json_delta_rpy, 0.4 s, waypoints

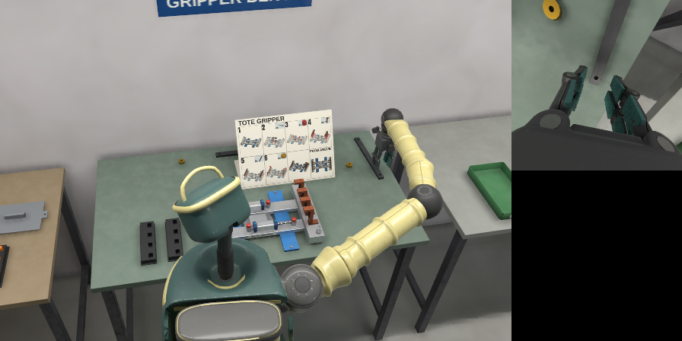R 792 -711 84, 0 0 -100, 18 -98 0, 42. Base. Camera -804 13 1568, 73 -8 -68, -9 -100 2

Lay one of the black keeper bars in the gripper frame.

{"arm": {"position": {"x": 2.7, "y": -5.4, "z": -24.0}, "rotation": {"roll": -0.6, "pitch": -0.2, "yaw": -1.4}}, "base": {"forward": 0.0, "left": 0.1, "turn_left": 0.0}}
